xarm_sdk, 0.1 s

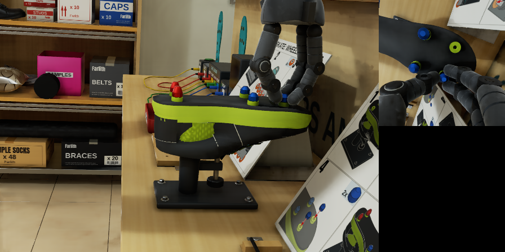R 749 -171 209, 0 0 -100, 96 28 0, 4, tips 0 -15 176, 15 12 178, -15 12 178. Base. Camera 473 -968 359, 14 96 -26, 99 -13 7
arm.set_servo_cartesian([749.0, -170.8, 209.3, -179.8, -0.1, 106.2])
arm.set_gripper_position(22)
arm.move_thumb(0.0, -14.6, 176.4)
arm.move_index(15.2, 12.1, 177.5)
arm.move_middle(-15.2, 11.5, 178.1)
base.move(0.0, 0.0, 0.0)

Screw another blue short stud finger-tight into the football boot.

arm.set_servo_cartesian([749.1, -170.8, 209.0, -179.8, -0.1, 106.4])
arm.set_gripper_position(36)
arm.move_thumb(0.0, -16.7, 176.5)
arm.move_index(15.2, 14.3, 177.6)
arm.move_middle(-15.2, 13.7, 178.2)
